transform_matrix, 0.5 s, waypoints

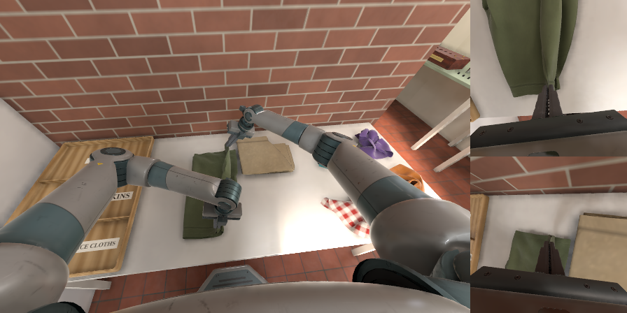R 768 -47 895, 21 42 -88, 5 -90 -42, 2. L 359 37 863, 0 20 -98, -8 -98 -20, 3. Base. Head -7 51. Camera 133 -10 1568, 63 -7 -78, -11 -99 0
right matrix: 0.976 0.046 0.211 0.768 -0.049 -0.904 0.424 -0.047 0.211 -0.424 -0.881 0.895; gripper: 0.002
left matrix: 0.997 -0.082 0.000 0.359 -0.080 -0.976 0.202 0.037 -0.017 -0.201 -0.979 0.863; gripper: 0.003
base: 0.000 0.000 0.000
head: -0.114 0.884

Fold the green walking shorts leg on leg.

right matrix: 0.982 0.043 0.186 0.770 -0.056 -0.866 0.497 -0.066 0.182 -0.498 -0.848 0.836; gripper: 0.001
left matrix: 0.997 -0.083 -0.002 0.358 -0.081 -0.976 0.203 0.027 -0.018 -0.203 -0.979 0.838
